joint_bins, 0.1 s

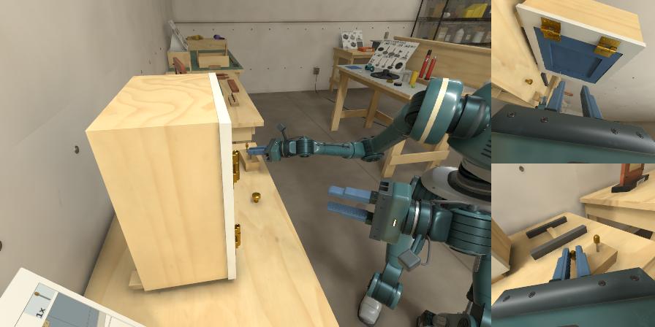R joints -36 20 59 111 -12 -42 54, 166 -744 80, 27 -93 -24, -96 -28 0, 11. L joints 75 -14 -78 55 -51 21 -148, 486 -342 243, 8 -99 -10, 5 -10 99, 30. Torso joints 305. Base. Camera 904 -275 570, -70 -47 -53, -56 83 0

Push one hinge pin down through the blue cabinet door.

125 131 131 133 134 122 126 1 128 128 128 128 128 128 128 70 128 128 128 128
